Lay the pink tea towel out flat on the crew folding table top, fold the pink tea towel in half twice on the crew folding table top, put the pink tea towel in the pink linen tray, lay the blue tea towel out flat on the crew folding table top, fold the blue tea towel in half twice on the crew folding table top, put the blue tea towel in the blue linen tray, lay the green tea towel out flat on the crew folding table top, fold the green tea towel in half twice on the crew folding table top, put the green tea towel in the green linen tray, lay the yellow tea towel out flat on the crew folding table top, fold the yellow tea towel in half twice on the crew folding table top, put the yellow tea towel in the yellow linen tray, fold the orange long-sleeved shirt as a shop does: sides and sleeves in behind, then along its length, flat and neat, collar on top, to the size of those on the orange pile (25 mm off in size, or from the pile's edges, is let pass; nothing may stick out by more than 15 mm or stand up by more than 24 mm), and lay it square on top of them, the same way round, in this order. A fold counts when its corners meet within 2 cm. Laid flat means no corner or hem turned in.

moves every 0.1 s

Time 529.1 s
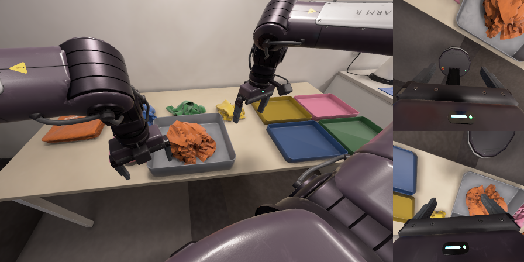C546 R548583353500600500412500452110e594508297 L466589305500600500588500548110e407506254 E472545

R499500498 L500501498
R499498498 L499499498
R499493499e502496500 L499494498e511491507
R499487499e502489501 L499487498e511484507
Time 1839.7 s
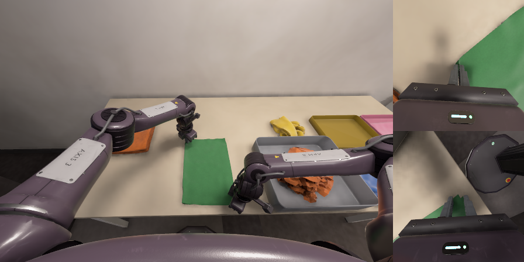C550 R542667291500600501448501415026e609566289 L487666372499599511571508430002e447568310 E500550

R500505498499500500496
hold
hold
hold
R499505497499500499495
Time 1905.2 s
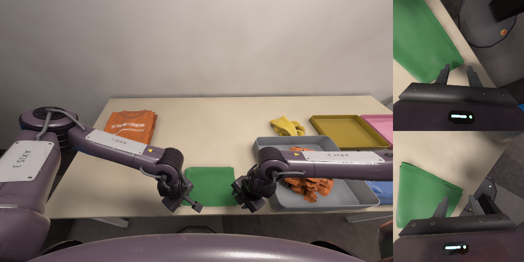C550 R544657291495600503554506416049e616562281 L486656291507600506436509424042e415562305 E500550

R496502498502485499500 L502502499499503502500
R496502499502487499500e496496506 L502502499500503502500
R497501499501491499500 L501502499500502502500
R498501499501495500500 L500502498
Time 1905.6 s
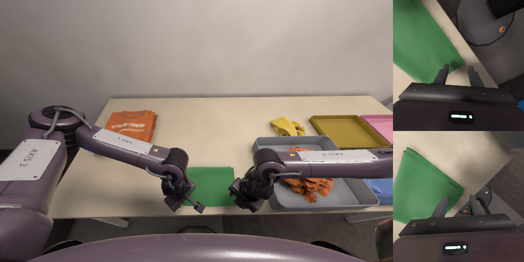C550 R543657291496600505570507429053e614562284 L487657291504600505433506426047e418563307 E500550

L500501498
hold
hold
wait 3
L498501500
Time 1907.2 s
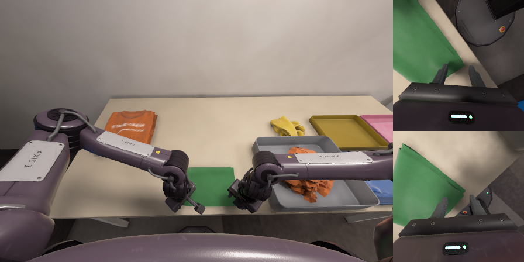C550 R542661291495600505571507430053e614563284 L487660291504600505433506426051e419565307 E500550

R499513499 L501514499
R499512499 L500513499
R500510500 L500510499
R500508499 L500508499
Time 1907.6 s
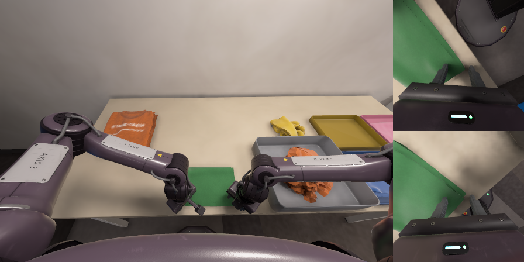C550 R542666291495600505571507430053e613566284 L488665291504600505433506426051e420568306 E500550

R500507498 L500508499500500500503
R499505499 L500506499500500500503
R499503499 L499504499500500500503
L499504499500500500495
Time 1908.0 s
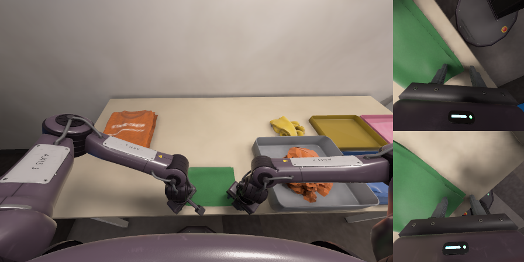C550 R542667291495600505571507430053e613567284 L488667291504600505433506426053e420569306 E500550

hold
hold
R500503499 L499504499
hold
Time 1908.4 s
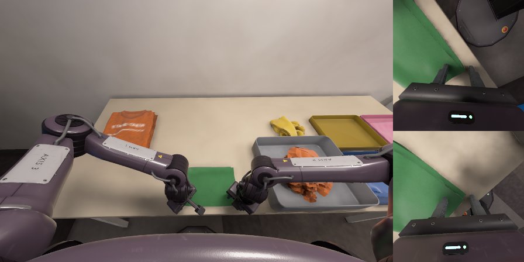C550 R542667291495600505571507430053e613567284 L488667291504600505433507426049e420569306 E500550

hold
R499503498 L499504498
R499503497 L499504496
R499504493 L498504493
R499504490 L498504490
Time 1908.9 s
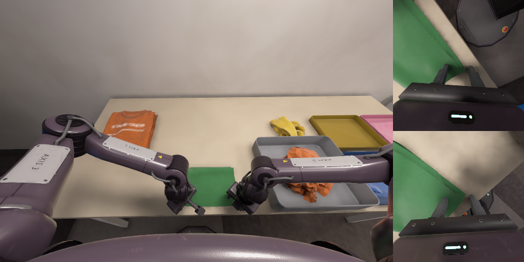C550 R542667291495600506571508430053e613567284 L488667291504600506433507426048e420569306 E500550

R499504486 L498504487
R499503483 L498504485
R499503482 L499504485
R499503484499500500500 L500504485
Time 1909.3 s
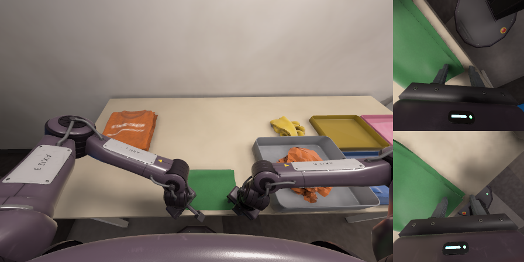C550 R542667286495600506571508430053e614567283 L488667287504600506433507426049e421570306 E500550

R500503486 L499504487
R500503488 L498504488
R500503489 L498504489
R500503489 L498504489
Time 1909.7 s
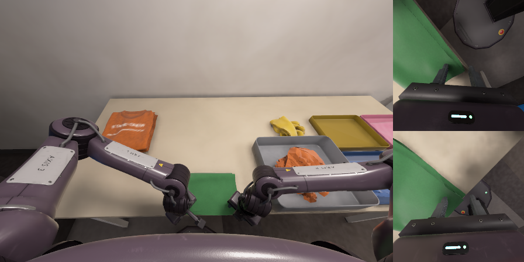C550 R542667282495600506571507430053e614568282 L488667283504600506433507426049e422571306 E500550

R500503491e499498502 L498504491
R500503493 L499504493
hold
hold
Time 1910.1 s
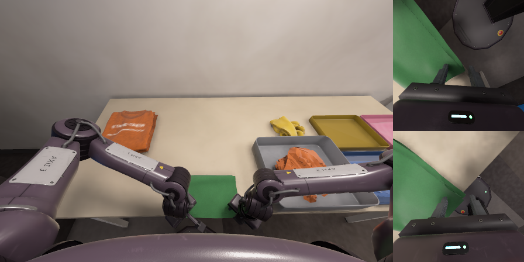C550 R542667280495600506571508430053e615568282 L488667281504600506433507426049e422572306 E500550

hold
hold
R500503497500500500500 L498504498499501500500
R501503497501500501500 L499504498500501500500
R501504497501500502500 L499504497501500500500
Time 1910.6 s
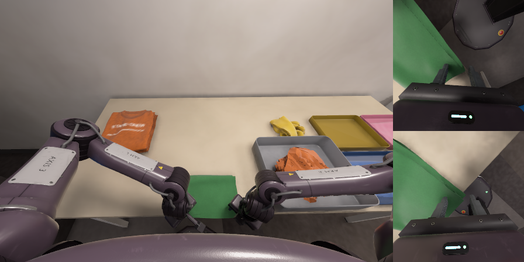C550 R542667280493600507570510430054e616568280 L488667281505600507432508427049e422572306 E500550

R501504497502499502500 L499504497501500499500
R501504497502499502500
R500504498
R500504498500500501500
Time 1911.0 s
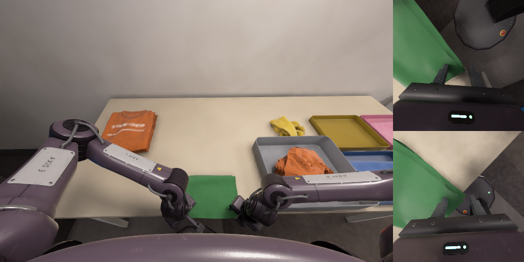C550 R542668280490599510571514431053e618567277 L488667281507599508433510427049e421572306 E500550

L499504498500500500500
hold
hold
hold
R500504498499500499493 L499504498499500501494
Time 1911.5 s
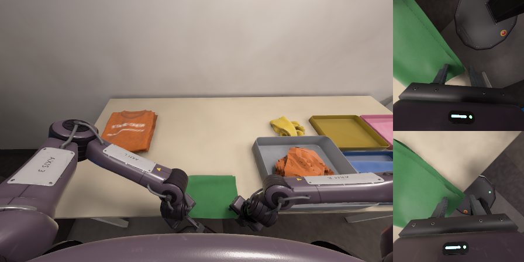C550 R542668280490599510570515430053e619567276 L488667281507599508433511427049e421572305 E500550

hold
hold
L498504498
hold
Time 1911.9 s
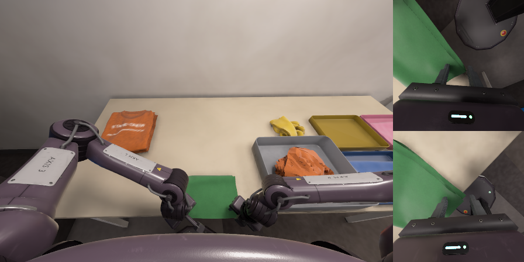C550 R542668280490599510570515430053e619567276 L488667281507599508433511427043e421572305 E500550

hold
hold
R501504497
R501504497499500499493 L498504498499500501493
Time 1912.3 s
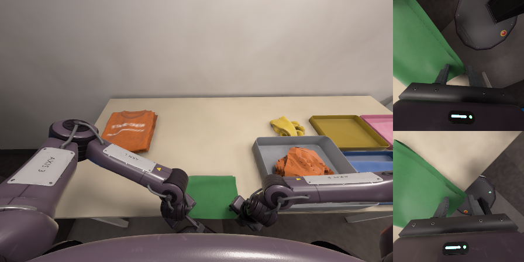C550 R542668280490599511570515430047e619567276 L488667281507599508433511427043e421572305 E500550

R500504499 L499504499
R500504500499500499491 L500504500499500501487
R499504500 L500504500
R499505500499500499493 L500504501499500501490
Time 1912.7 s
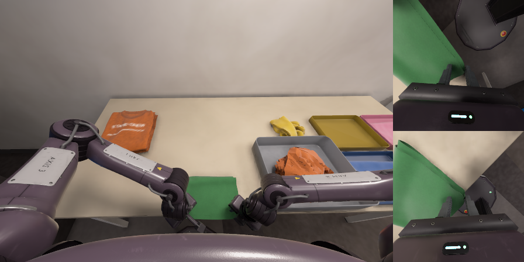C550 R541667281490599511570515430032e618568277 L489667281507599508433511427031e421572306 E500550

L500504501499500501492e504496503
R500505500499500499493 L500504501500500501490
R500505501 L499504501
R501505500499500499491 L499505501499500501492
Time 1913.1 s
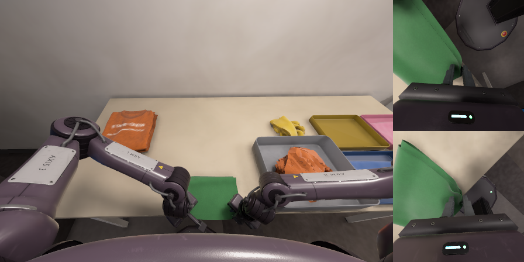C550 R540667281489599511570515430020e618568278 L490666282508599508433511427019e422571306 E500550

R500505500 L500505501
R500505500499500498494 L499505501499500502493
R500505501 L499505501
R500505501 L498505501500500501500
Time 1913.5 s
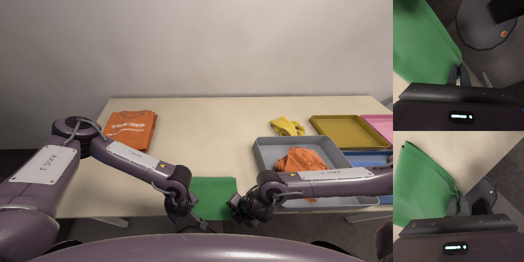C550 R539666282490599510570515430008e616568280 L491666283507599507433510427007e423571307 E500550

R500505501499500499500 L499505501
R499505502 L499505501
R499505503 L499505502
L499505502
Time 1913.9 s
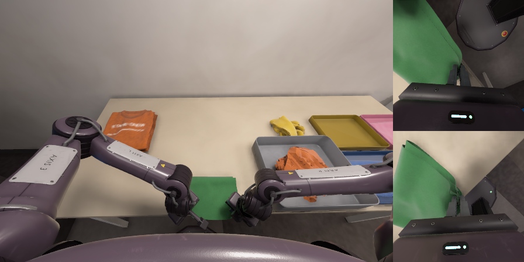C550 R539666283490599510571514431007e615568281 L491666284507599508433510427006e423571307 E500550

hold
R500505501 L499505501
L499505501500500501490
hold
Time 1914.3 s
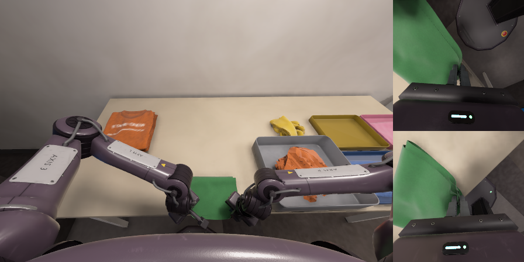C550 R539666283490599510571514431007e615568281 L491666284507600507432510427006e424571307 E500550

hold
hold
hold
hold
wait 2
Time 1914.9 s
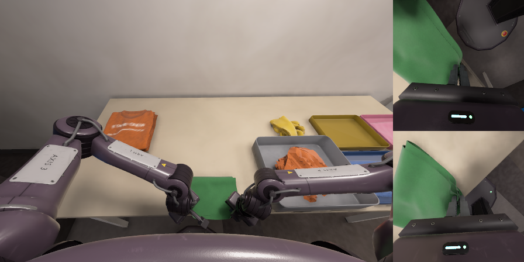C550 R538666283490599510571514431007e615568281 L492666284507599507432510427003e424571307 E500550

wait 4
R501504501500501499500 L498504500
R500503501500502499500 L498502500500499501500
R500500500499503498500 L498500501500498501500
R500496500498503497500 L498497500500498502500
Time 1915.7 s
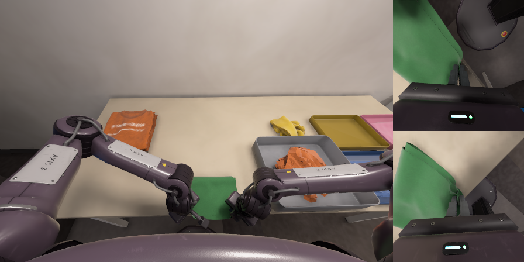C550 R538666283491599509569513429006e614568282 L492666284506600507433510426003e424571307 E500550

R500494500499504497500 L498494500500498502500
R500492500499504497495 L499493500500497501500
R499490500500505499500 L499491500501496500500
R499489501502506500500 L499490501503496499500
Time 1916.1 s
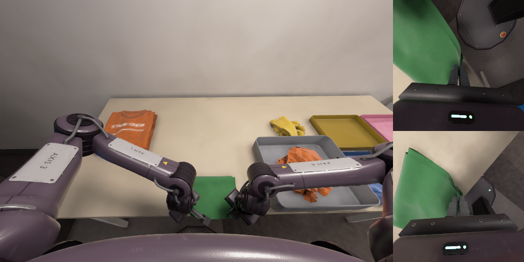C550 R538662283495600508565510424004e612568285 L491662284504600508436509423003e425569307 E500550

R500487502505506501500 L500487502506494498500
R500485504507507503500 L500485503507493496500e502483504
R500485505508507504500e512488489 L499485504508493496500e505476506
R501486504508507504500e511489488 L499486504508493496500e505480504
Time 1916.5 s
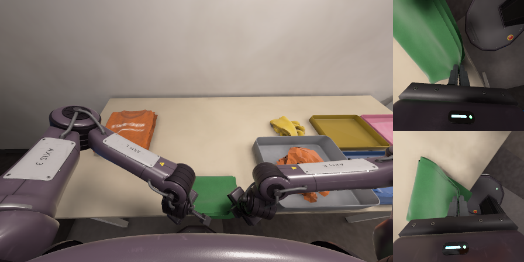C550 R538656285493598516557517420004e615565282 L491656285508598517444518419003e427563309 E500550

R500490502506505503500 L499489503506495497500e504486503
R500494501503503502500 L499494501503497498500e505488502
L499498500
hold
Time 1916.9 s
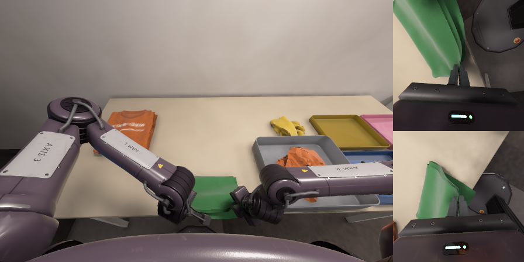C550 R539652286490597523551525418004e618563279 L491652287510596524450526418003e428559310 E500550

hold
hold
R499501499501500500500
hold
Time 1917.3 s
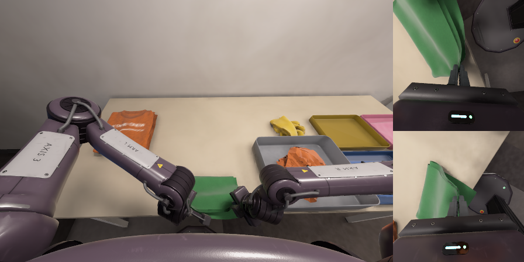C550 R538652286490597524551526418004e618563279 L491652287510597524450526418003e428559310 E500550

R500502499
hold
R500502499500500499500 L499502499
R500504498499499499500 L499504499499501501500
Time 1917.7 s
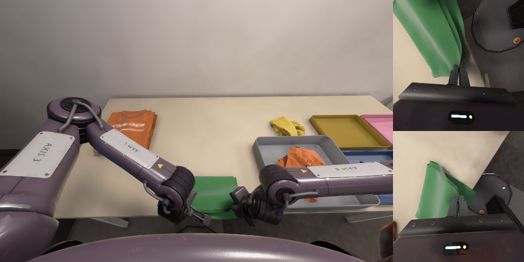C550 R539652286490597524552525418004e617564279 L491652287510597524449526418003e428559310 E500550

R499507498497497498500 L498507498498503502500
R499511496495495497500 L499510496496505503500
R500513495495494497500 L499513495494506503500
R500515495494493496500 L500514494493507504500
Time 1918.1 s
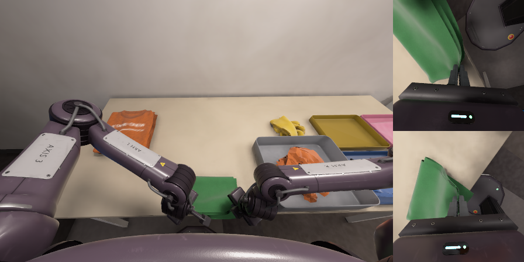C550 R539656285493598516559517421004e615565282 L491656285507598516442517420003e428561310 E500550

R500515495494493496500 L499514494494507504500
R499514495494493496500 L499514494494507503500
R500510496495495497500 L499511496496505502500
R500506497497497498500 L499506498498503502500
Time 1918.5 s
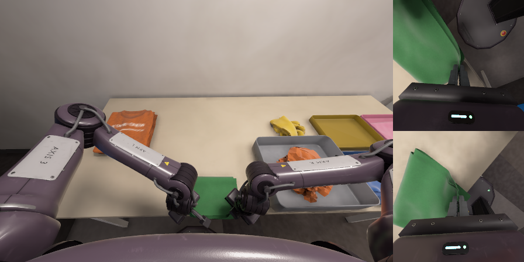C550 R539661283496600507566508425004e611567286 L491661284504600508435509425003e429563310 E500550

L499503498
L499502498499501500500
L499501499
R499501499 L499501499500500500500
